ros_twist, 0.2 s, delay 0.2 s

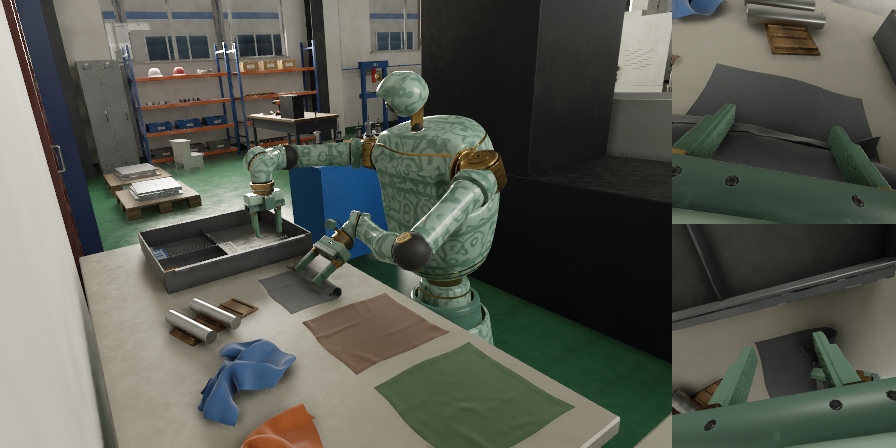R 562 -172 131, 0 1 -100, -100 0 0, 60. L 523 -4 38, 87 0 -50, 0 -100 -1, 100. Base. Camera 1021 1025 570, -48 -82 -32, -85 52 -7

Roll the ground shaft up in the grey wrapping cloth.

right_twist: {linear: {x: 0.000, y: 0.000, z: 0.000}, angular: {x: 0.00, y: 0.00, z: 0.00}}
right_gripper: {position: 0.060}
left_twist: {linear: {x: 0.035, y: 0.000, z: -0.014}, angular: {x: 0.00, y: 0.00, z: 0.00}}
left_gripper: {position: 0.100}
cmd_vel: {linear: {x: 0.000, y: 0.000}, angular: {z: 0.00}}
